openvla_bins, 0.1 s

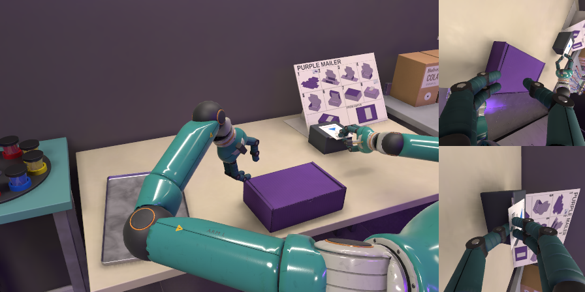R 452 -32 1378, -34 -11 94, -13 -98 -16, 0, tips 0 -7 146, 12 8 147, -12 8 147. L 80 53 1019, 44 50 75, 56 -80 20, 36, tips 0 27 145, 12 -26 146, -12 -26 146. Base. Camera 713, -1 -88 -48

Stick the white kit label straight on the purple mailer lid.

128 128 128 128 128 128 1 128 129 127 128 127 127 128 126 127 128 128 128 128 128 128 74 128 128 128 128 128 128 128 128 128 128 128 128
